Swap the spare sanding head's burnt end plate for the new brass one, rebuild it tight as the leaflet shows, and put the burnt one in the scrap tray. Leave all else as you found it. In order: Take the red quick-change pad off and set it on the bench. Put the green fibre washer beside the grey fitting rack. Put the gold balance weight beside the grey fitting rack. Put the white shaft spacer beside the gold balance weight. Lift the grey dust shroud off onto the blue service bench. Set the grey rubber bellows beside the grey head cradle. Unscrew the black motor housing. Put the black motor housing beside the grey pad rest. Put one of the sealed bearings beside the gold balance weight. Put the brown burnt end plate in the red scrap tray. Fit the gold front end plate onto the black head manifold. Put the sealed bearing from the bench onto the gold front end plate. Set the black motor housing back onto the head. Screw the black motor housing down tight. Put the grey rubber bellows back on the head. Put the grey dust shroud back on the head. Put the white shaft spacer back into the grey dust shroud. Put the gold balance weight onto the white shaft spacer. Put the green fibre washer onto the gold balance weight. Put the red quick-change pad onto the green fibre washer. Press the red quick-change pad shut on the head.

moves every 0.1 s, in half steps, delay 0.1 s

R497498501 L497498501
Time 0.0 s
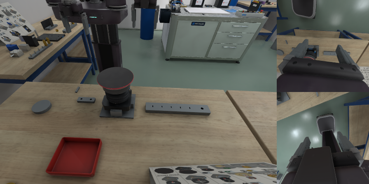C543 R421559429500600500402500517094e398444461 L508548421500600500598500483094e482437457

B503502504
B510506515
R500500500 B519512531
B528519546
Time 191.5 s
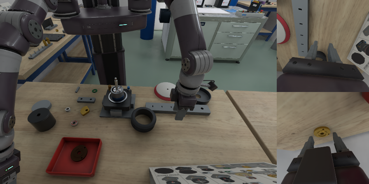C543 R401618267483586452594500466067e412531354 L541602329500600500494500400036e524505384

R501506504
R498504504
hold
R498498504
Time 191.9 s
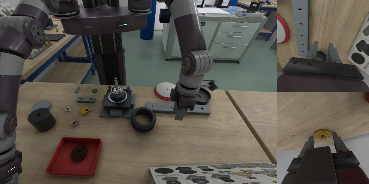C543 R401621267483586452594500466067e411534354 L541602329500600500494500400036e524505384

R501498504
R501500504
R501500504
R502500506
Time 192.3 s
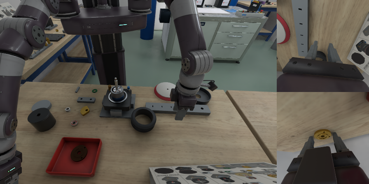C543 R401621267483586452594500466067e411535354 L541602329500600500494500400036e524505384

R502500506
hold
hold
R501498504
hold
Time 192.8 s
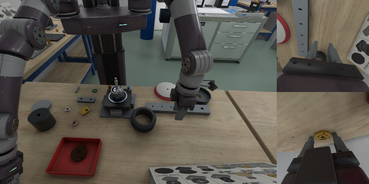C543 R401622267483586451594500466067e412536355 L541602329500600500494500400036e524505384

hold
R500498503500500500503
R498496501
hold
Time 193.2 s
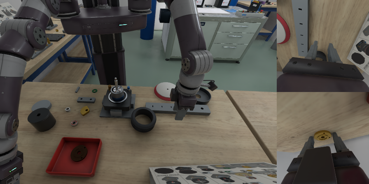C543 R401622267483586452594500466066e412536355 L541602329500600500494500400036e524505384

R497496502498502501495
hold
hold
hold
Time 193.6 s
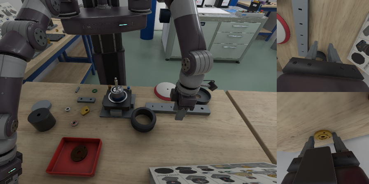C543 R400622267482586451594500465065e412537355 L541602329500600500494500400036e524505384

R501496504500500500460
R501496504500500500460
R501496504499500498490
R501496504499500498490
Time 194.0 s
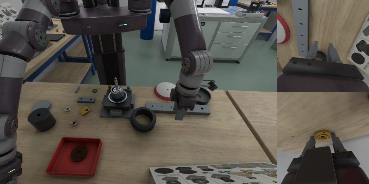C543 R400622267482586452594500465058e412537355 L541602329500600500494500400036e524505384

R501496504500500500490
hold
hold
hold
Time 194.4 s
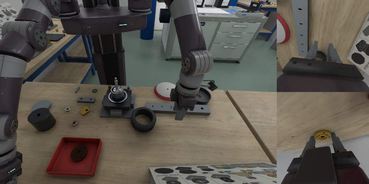C543 R400622266482586452594500465058e412537355 L541602329500600500494500400036e524505384

hold
hold
R501496507
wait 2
R499496506
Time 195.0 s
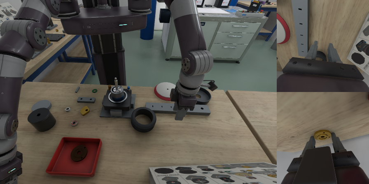C543 R400622267482586451594500465058e412536355 L541602329500600500494500400036e524505384

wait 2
R501488504
R501480504
R501476504
R499478506
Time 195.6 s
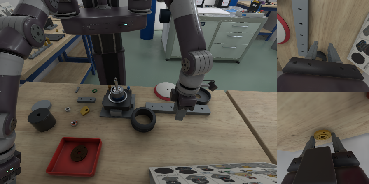C543 R400620267482586451594500465058e411534354 L540602329500600500494500400036e524505384

R499484506
hold
hold
hold
hold
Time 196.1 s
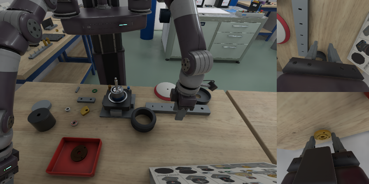C543 R400618267482586452594500465058e411530354 L540602329500600500494500400036e524505384

R504478512
R509460521
R512440529
R515432536
